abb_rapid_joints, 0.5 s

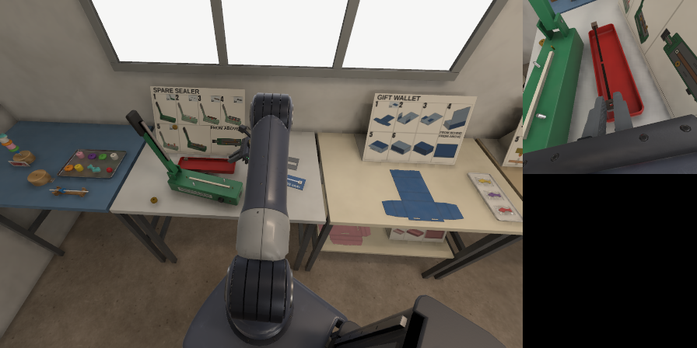R joints 58 73 60 58 64 54, 505 -383 825, 64 42 -64, 55 -84 0, 13. Torso joints 530. Base. Camera -13 90 1551, 39 -51 -77, -80 -60 0
MoveAbsJ [57.7,72.9,60.5,58.5,64.3,53.6], vmax, fine, tool0;
g_MoveTo 13.0;
Set_torso [530.0];
Set_base [0.0,0.0,0.0];

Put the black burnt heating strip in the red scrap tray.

MoveAbsJ [55.5,77.0,56.4,59.6,63.0,54.4], vmax, fine, tool0;
g_MoveTo 6.1;
